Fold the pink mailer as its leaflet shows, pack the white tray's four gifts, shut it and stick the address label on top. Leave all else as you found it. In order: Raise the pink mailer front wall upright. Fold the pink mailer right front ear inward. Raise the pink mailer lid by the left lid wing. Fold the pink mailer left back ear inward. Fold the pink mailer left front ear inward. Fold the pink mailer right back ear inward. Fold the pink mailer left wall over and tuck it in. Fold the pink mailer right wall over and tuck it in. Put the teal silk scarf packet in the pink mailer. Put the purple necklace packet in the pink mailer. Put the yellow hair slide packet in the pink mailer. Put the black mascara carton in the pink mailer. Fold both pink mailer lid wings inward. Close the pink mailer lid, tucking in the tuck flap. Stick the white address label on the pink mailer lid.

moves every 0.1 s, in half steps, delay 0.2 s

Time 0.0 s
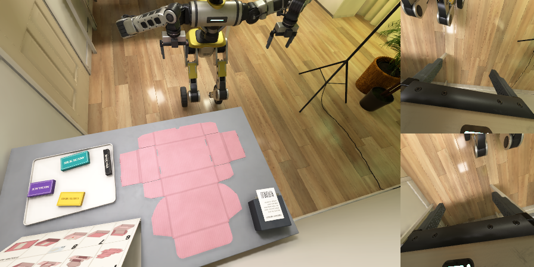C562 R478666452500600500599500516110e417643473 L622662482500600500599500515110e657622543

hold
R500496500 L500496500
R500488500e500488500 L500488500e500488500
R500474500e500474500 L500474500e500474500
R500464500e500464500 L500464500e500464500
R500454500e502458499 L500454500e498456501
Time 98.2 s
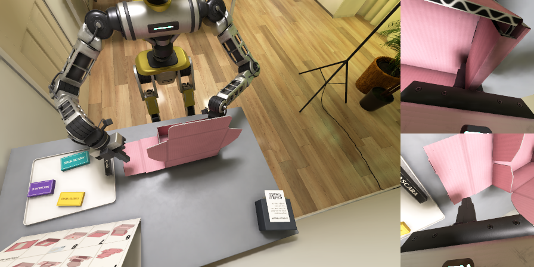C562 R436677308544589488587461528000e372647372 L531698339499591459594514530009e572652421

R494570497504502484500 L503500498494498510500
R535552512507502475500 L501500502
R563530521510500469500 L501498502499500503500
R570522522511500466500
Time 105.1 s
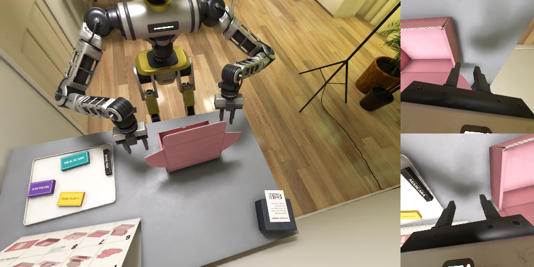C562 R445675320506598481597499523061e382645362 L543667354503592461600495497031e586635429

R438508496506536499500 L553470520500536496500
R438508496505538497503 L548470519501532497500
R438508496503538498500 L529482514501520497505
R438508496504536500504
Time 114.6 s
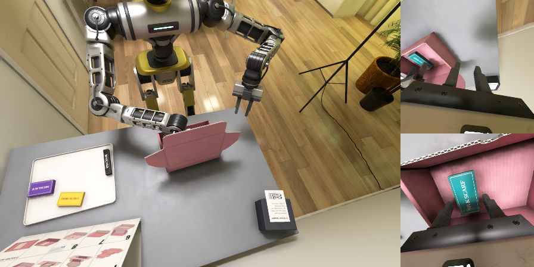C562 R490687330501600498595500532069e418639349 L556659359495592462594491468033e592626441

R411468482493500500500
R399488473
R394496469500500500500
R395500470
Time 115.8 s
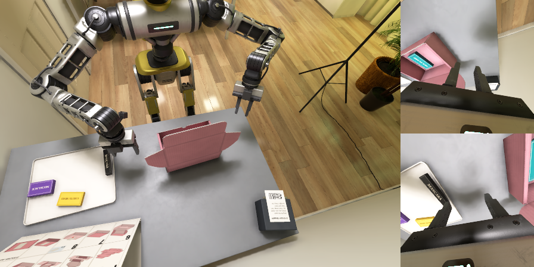C562 R434677315501599489600500505077e372630360 L556659359495592462594491468033e592626442

R428506475498536501500
R428508475498538501500
R428508475498538501500
R428508475500538500500
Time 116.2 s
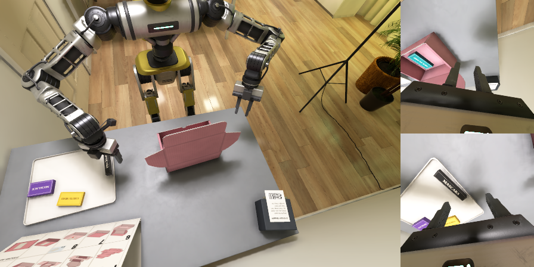C562 R418678309497599489597500477082e366628365 L556659359495592462594491468033e592626442

R429506474500538500503
R428506475499536503500
R429506476498536501496
R428506475498538501500e490488506
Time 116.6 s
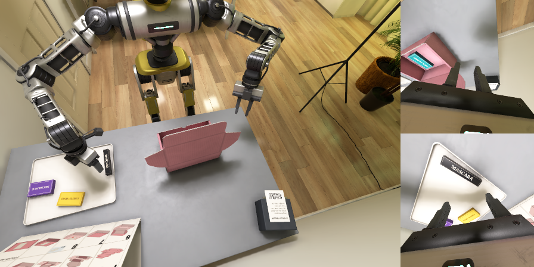C562 R402679303494599490586500449085e362626368 L556659359495592462594491468033e592626442

R428508475498538501500
R428508475500536500500
R428510475500536500500
R429510474498538501500
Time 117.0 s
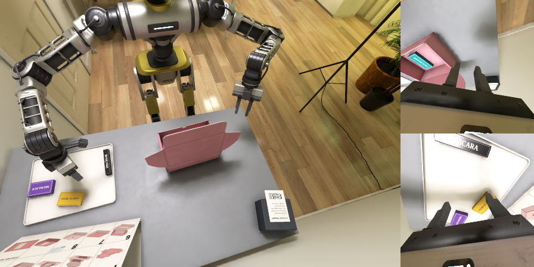C562 R385681298491599492568500427081e361625368 L556659359495592462594491468033e592626442

R430512475499538503504
R430516475498536501500
R429518474498536501500
R429520474498538501497
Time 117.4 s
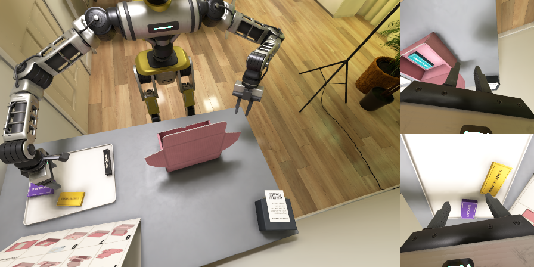C562 R370684292488599495544500410085e364626366 L556659359495592462594491468033e592626442

R433520476498534501500
R460512486499520503500
hold
R499500498
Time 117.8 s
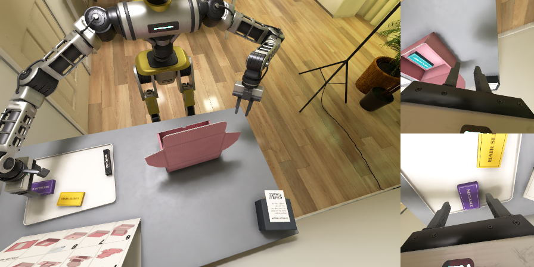C562 R355688287487599497519500402082e371626360 L556659359495592462594491468033e592626442

R500500500500500500500
hold
hold
R502524496500498500500
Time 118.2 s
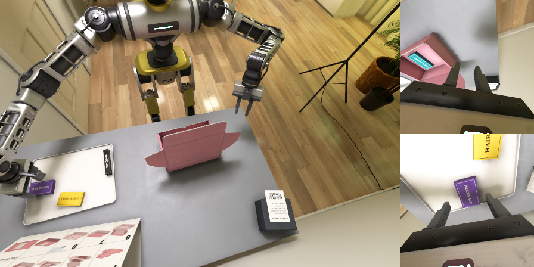C562 R354688287487599498518500402082e371626359 L556659359495592462594491468033e592626442

R500550493500496500500
R497556495
R495544499
R496524500498500501500
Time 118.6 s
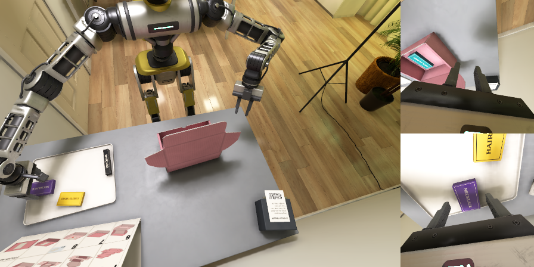C562 R354695286487599498520500402082e376629357 L556659359495592462594491468033e592626442

R499508498
hold
R500500500500500500476
hold
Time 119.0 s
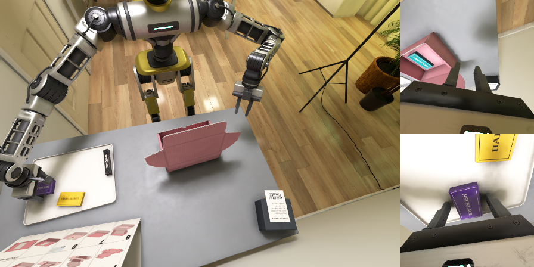C562 R354700286486599497520500402082e377630356 L556659359495592462594491468033e592626442

hold
hold
R500500500500500500460
R500500500500500500460
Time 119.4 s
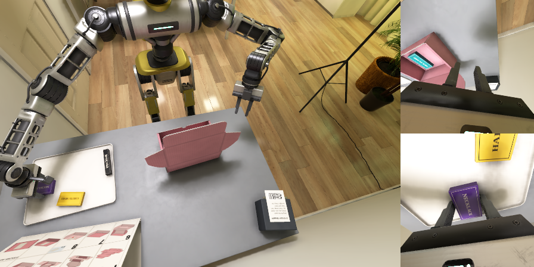C562 R354700286486599497520500402058e377630356 L556659359495592462594491468033e592626442

R500500500500500500490
R500500500500500500490
R500500500500500500490
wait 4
R511470503500494500500
R527442510500484500500
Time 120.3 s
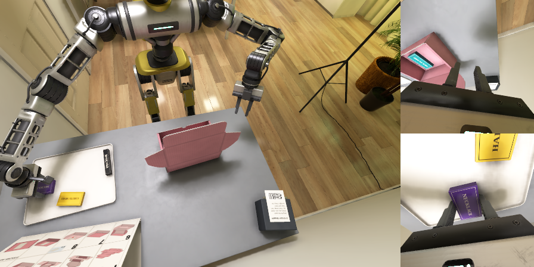C562 R354700286486599497520500402053e377630356 L556659359495592462594491468033e592626442

R545434518500474500500e441480538
R564444523502468499500e453478534
R573464527502464499500
R573482527502464499500
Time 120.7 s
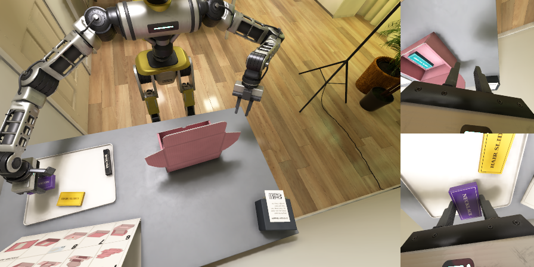C562 R363687289487599494537499407053e366626364 L556659359495592462594491468033e592626442

R572488528502464499500
R572488528502462499500
R572490525500462500500
R571490524500464500500
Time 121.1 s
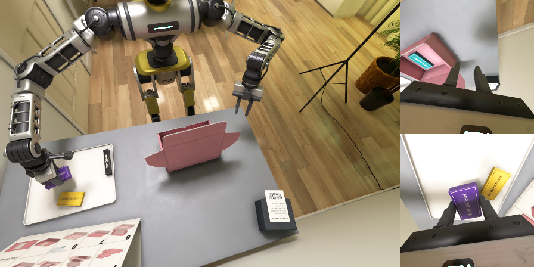C562 R379683295489599491562500421053e361625368 L556659359495592462594491468033e592626442

R571490524502464499500
R571490524502464499500
R571492524500464500500
R573492523500464500500
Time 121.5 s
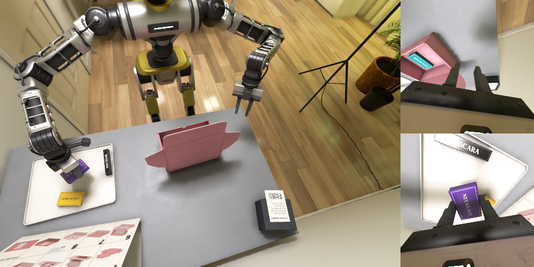C562 R395681301492599489581500441053e362626368 L556659359495592462594491468033e592626441

R574492524502464499500
R571492526502464499500e514504488
R572492528500462500500e515504487
R573490527500462500500e519506485
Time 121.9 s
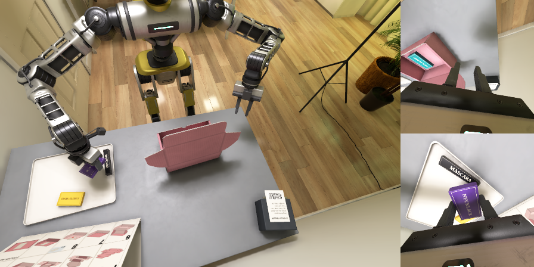C562 R411679306495599487594500466053e364628366 L556659359495592462594491468033e592626441

R573490527502464499500
R570488525502464499500
R570488525500464500500
R571490526500464500500
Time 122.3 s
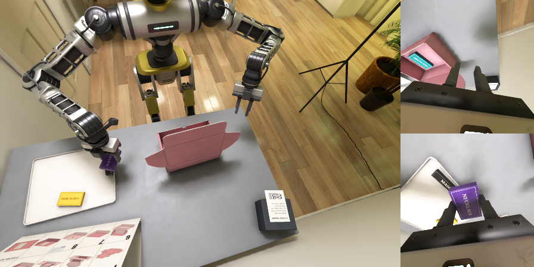C562 R427677312499599486600500495053e370630362 L556659359495592462594491468033e592626442

R571488526499464498500
R572488528500466500500
R576492528500470500500
R584496526500478500500
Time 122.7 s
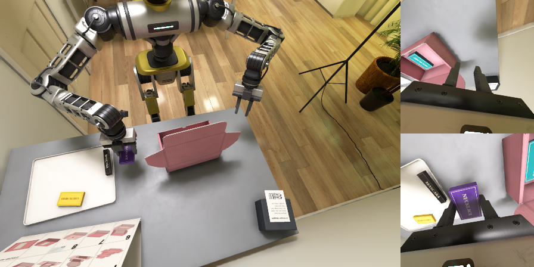C562 R443675318503599486598500522053e378632357 L556659359495592462594491468033e592626442

R596500526502490499500
R606500527e586510469
R605498525
R599496524
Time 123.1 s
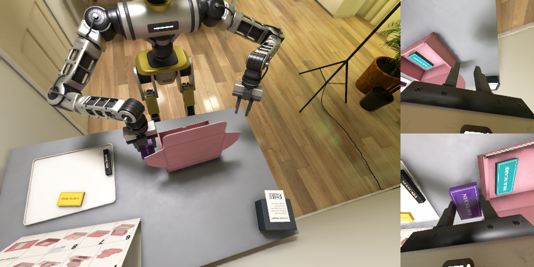C562 R464674324504599487595500532053e394635351 L556659359496592462594491468033e592626442

R600498525
R606500527
R604502528
R599504528
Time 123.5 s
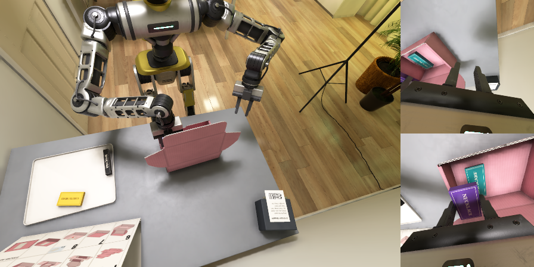C562 R487674330504599488595500532053e415636348 L556659359496592462594491468033e592626441

R594514527499498498500
R586528525
R561548518
R534568515
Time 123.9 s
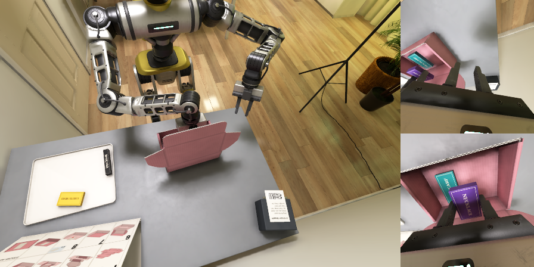C562 R508677336504599487595500532053e435636351 L556659359496592462594491468033e592626441

R514580508e507526517
R503580501e499526514
R499564498e498524513
R500544500500500500514e501516509
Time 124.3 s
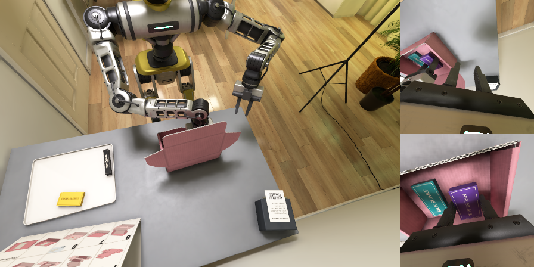C562 R513694338504599487595500532053e439642355 L556659359495592462594491468033e592626442

R501522502
hold
hold
R499500498
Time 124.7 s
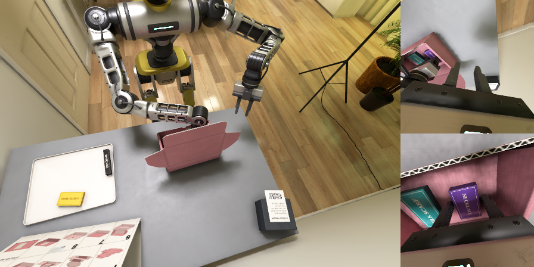C562 R513700338504599487595500532067e439644356 L556659359495592462594491468033e592626442

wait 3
R499458505
R494418510
R483404503503502501500
R466412494504502502505
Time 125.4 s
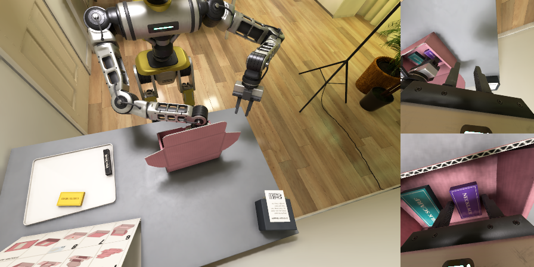C562 R513693339505599487595500532067e438641354 L556659359495592462594491468033e592626442

R440440484504500502500
R418470478e425490478
R403488473503500501500
R397494469
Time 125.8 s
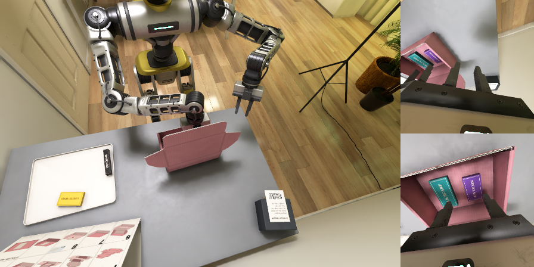C562 R502677337504599489595500532072e427637349 L556659359495592462594491468033e592626442

R393498471
R393500471501500502503
R394500469
R395500466
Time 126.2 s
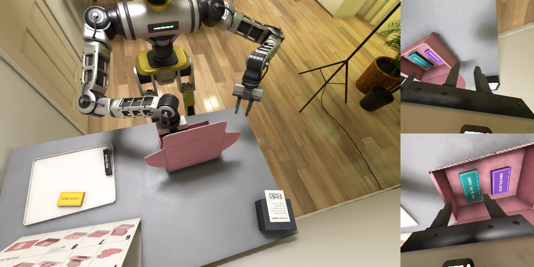C562 R479676330504599490595500532072e405638349 L556659359495592462594491468033e592626442

R396498468
R400496467500498500503e416476523
R414500462499488503500e433474520
R427504457499476503500
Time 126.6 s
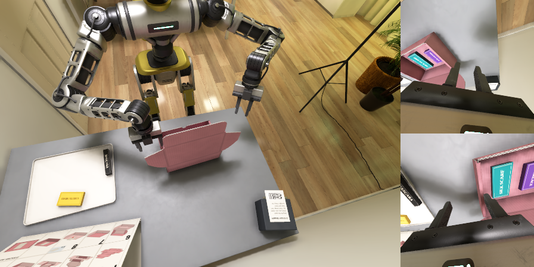C562 R456676323504599490595500532078e385634354 L556659359495592462594491468033e592626442

R431506457500468504500
R432508458500464504500
R435508459500462504500
R434508457500462504500
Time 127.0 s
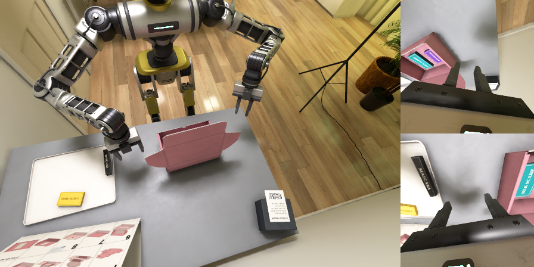C562 R439677314503600491587502550078e376630357 L556659359495592462594491468033e592626442

R436508456500462504500
R437508455499462505504
R436510456499464505500
R432512458500464504500
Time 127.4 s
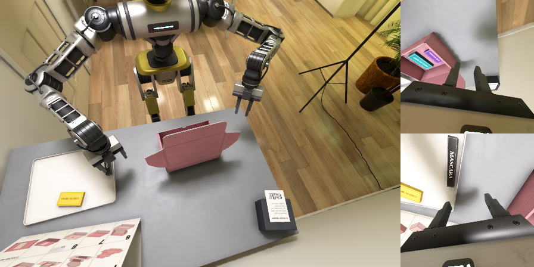C562 R425678304503600492568504573078e372627359 L556659359495592462594491468033e592626442

R431510457499462503500
R433508456498462504500
R435506455499462505500
R435506455500462504500
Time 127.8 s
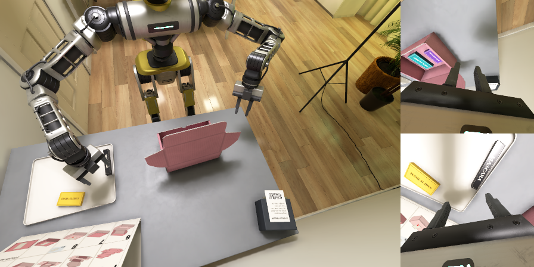C562 R410681294502600492545506589082e370625360 L556659359495592462594491468033e592626442

R433512456500462504503
R435518455499462505500
R436524454499462505495
R441524458499466505500
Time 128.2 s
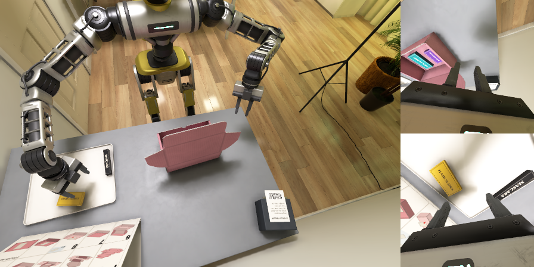C562 R395683284501600493517507598085e374625357 L556659359495592462594491468033e592626442

R464516477499478503500
hold
R499500498
hold
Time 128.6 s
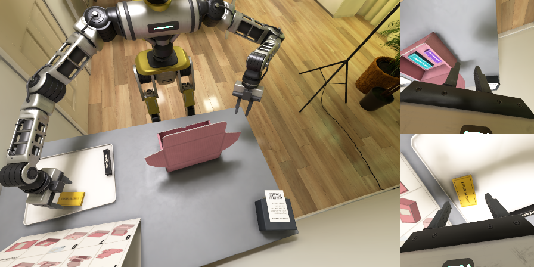C562 R385687278501600493497507600080e380625353 L556659359495592462594491468033e592626442

hold
hold
hold
R499528498
R500554496501502502500
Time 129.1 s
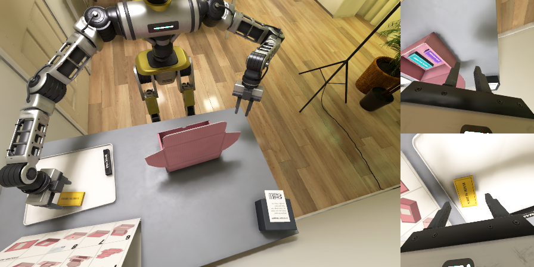C562 R385687277501600493497507600080e380625353 L556659359495592462594491468033e592626442

R500560496
R500548496
R501526497
hold
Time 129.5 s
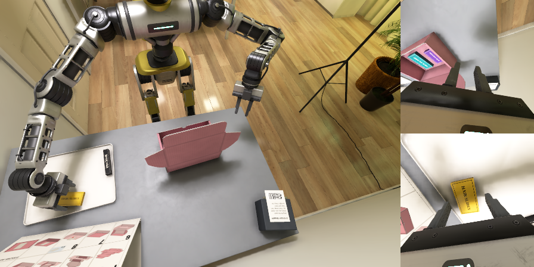C562 R385697277500600494498506600080e387628351 L556659359495592462594491468033e592626442

hold
R498500501500500500476
hold
R500500500
hold
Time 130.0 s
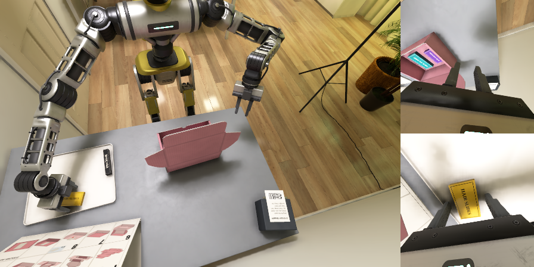C562 R385699276500600493498507600065e388629351 L556659359495592462594491468033e592626442

R500500500500500500460
R500500500500500500460
R500500500500500500490
R500500500500500500490
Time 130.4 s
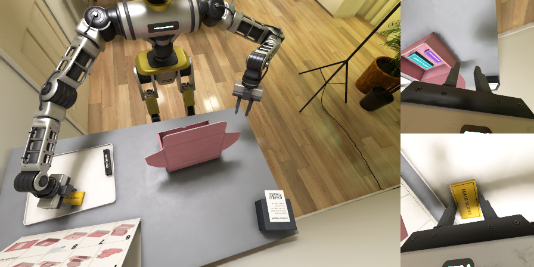C562 R385699276500600493498507600050e388629351 L556659359495592462594491468033e592626442

R500500500500500500490
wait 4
R511466507500508500500
R527432519499516498500e433478525
R544430532501524497500
R560446544502534496500
R568466546502538496500
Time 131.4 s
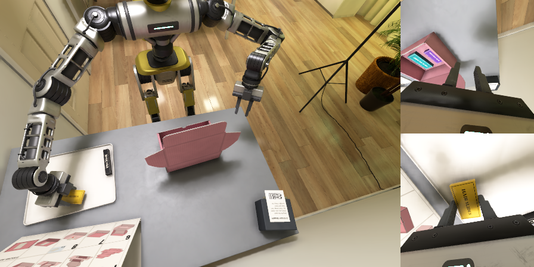C562 R389690279499600492506508600050e377625355 L556659359495592462594491468033e592626442

R569482548501538495500
R568488546500538496500
R565490545501538497500
R567488544502538496500
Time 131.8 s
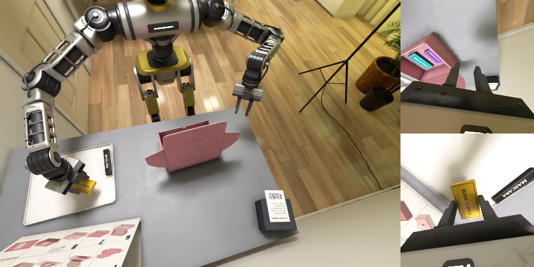C562 R403683289500600493534507594050e372626359 L556659359495592462594491468033e592626442

R569488543501538495500
R569486543501538495500
R568486546502538496500
R566488547501538497500
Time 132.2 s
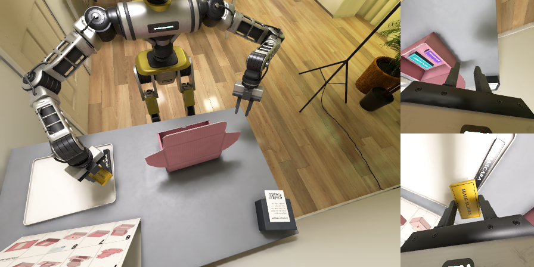C562 R418681299501600493560505580050e372627359 L556659359495592462594491468033e592626442

R565490545501536497500e516506491
R567488544502536496500
R569488543501538495500
R568488546500538496500
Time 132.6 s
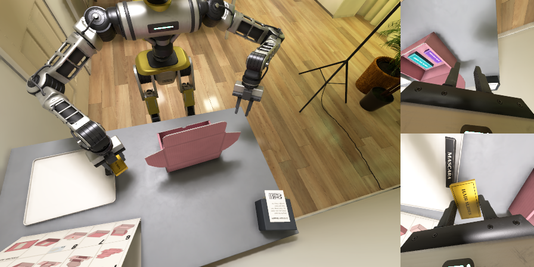C562 R433678309501600493580503560050e376629357 L556659359495592462594491468033e592626441

R568488546501536497500
R579492540502526499500
R590498536503516498500
R600502533504506500500
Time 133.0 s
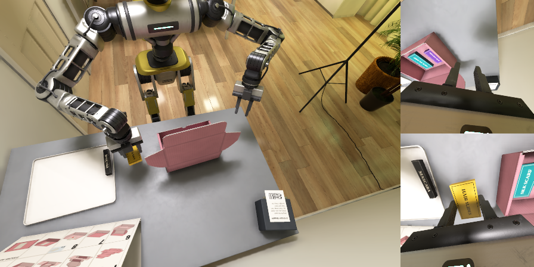C562 R448675319502600493593501536050e385633353 L556659359495592462594491468033e592626441

R604502532
R606498531503500501500e595502480
R607498529503500501500
R607500526503500501500
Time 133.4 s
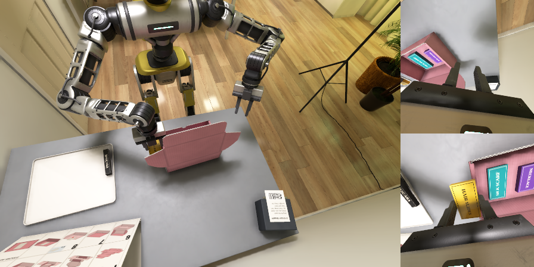C562 R471676327501600496595500532050e405636349 L556659359495592462594491468033e592626441

R606502524503500501500
R607498521503500501500
R605500522503500498500
R594520522502500499500
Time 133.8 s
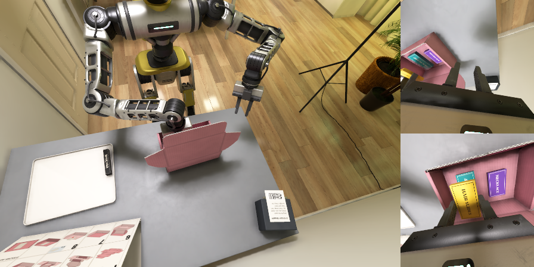C562 R495676333500600499595501532050e429635349 L556659359496592462594491468033e592626442

R576544521
R544568512
R513580502
R497570499e494524510
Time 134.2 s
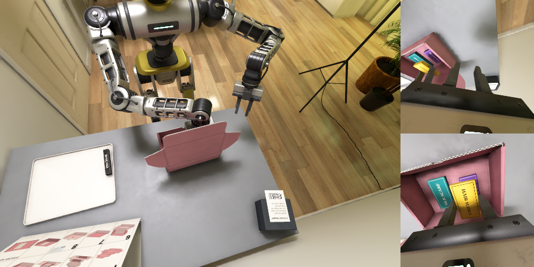C562 R514682338499600500595501532050e444636354 L556659359495592462594491468033e592626442

R496548500499500498514e493514504
R497524499
hold
R500502500
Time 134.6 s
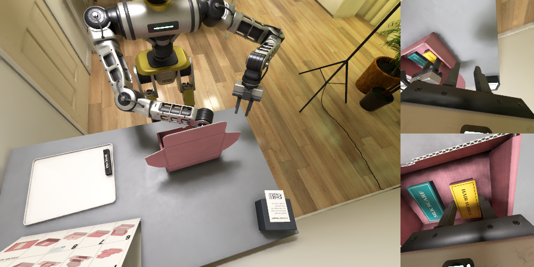C562 R514695338500600499595500532064e444639356 L556659359495592462594491468033e592626442

hold
hold
hold
R500460500
